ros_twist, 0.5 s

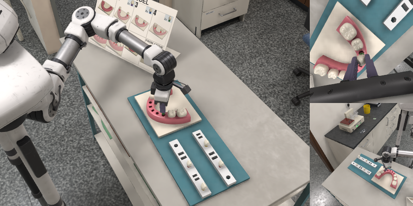R 608 -218 100, 0 0 -100, -83 -56 0, 20. Base. Camera -6 -826 1121, 45 48 -76, 72 -70 -1

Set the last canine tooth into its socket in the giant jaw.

twist: {linear: {x: -0.001, y: -0.001, z: -0.017}, angular: {x: 0.00, y: 0.00, z: 0.00}}
gripper: {position: 0.017}
cmd_vel: {linear: {x: 0.000, y: 0.000}, angular: {z: 0.000}}
